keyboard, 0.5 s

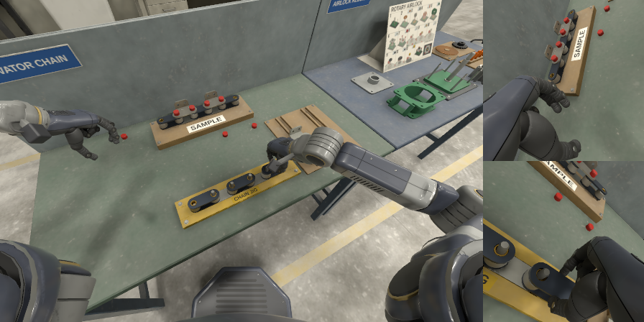R 112 526 361, 1 100 1, -46 0 89, 20, tips 15 22 124, 15 68 125, 7 45 63, -10 43 56, -22 42 51. L -368 393 327, 0 100 0, -43 0 -90, 49, tips 15 -15 124, 24 -79 126, 6 -79 126, -10 -40 66, -21 -39 60. Base. Head 0 54. Camera 1435, 0 81 58, 100 0 0

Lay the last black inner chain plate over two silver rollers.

R> f2 x15
